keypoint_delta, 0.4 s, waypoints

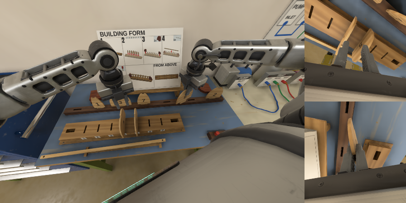R 174 375 358, 0 100 0, 51 0 -86, 6. L -125 342 258, 0 100 0, 90 0 43, 28. Base. Head -25 52. Camera 504, 0 78 62, 100 0 0

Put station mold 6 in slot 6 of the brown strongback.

R413493444495501486504501511 L425511536484501519516501482 B500500500
